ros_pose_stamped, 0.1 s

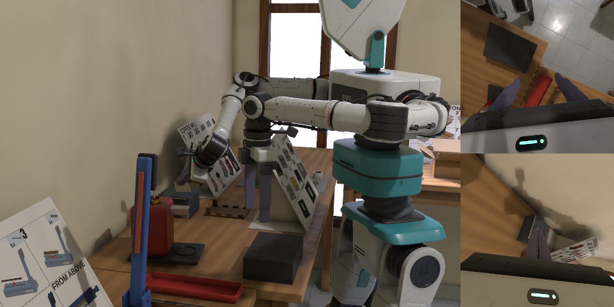R 574 -291 950, 23 -76 -60, -22 -64 73, 0. L 490 199 1007, -1 0 -100, 0 100 0, 95. Base. Camera 935 1407 1457, -29 -93 -23, -96 30 1
right_pose: {position: {x: 0.5740, y: -0.2912, z: 0.9502}, orientation: {x: 0.894, y: -0.053, z: 0.154, w: 0.418}}
right_gripper: {position: 0.0002}
left_pose: {position: {x: 0.4897, y: 0.1988, z: 1.0065}, orientation: {x: -0.001, y: -1.000, z: 0.001, w: 0.003}}
left_gripper: {position: 0.0947}
base: {forward: 0.0000, left: 0.0000, turn_left: 0.000}

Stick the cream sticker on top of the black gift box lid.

right_pose: {position: {x: 0.5540, y: -0.2448, z: 0.9512}, orientation: {x: 0.904, y: 0.021, z: 0.181, w: 0.386}}
right_gripper: {position: 0.0000}
left_pose: {position: {x: 0.4897, y: 0.1988, z: 1.0066}, orientation: {x: -0.001, y: -1.000, z: 0.000, w: 0.003}}
base: {forward: 0.0001, left: 0.0000, turn_left: 0.000}
